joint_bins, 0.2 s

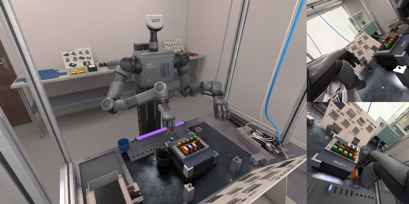R joints 27 39 -43 128 15 -100 68, 512 -111 161, 0 0 -100, 99 -15 0, 11, tips 15 28 123, 25 66 125, 6 44 66, -13 41 58. L joints -4 13 -2 130 29 -60 -11, 549 204 163, 42 -20 -88, -81 35 -47, 55, tips 17 -11 124, 27 -82 125, 6 -83 125, -16 -84 121. Torso joints 673. Base. Camera 1126 -445 692, -82 33 -47, 38 92 -3

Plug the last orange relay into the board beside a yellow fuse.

153 112 127 99 135 128 124 0 128 128 128 128 128 128 128 128 128 128 128 128 128 128 128 128 128 128 128 147 128 128 128 128 128 128 128 128 128 128 128 128 128 128 128 128
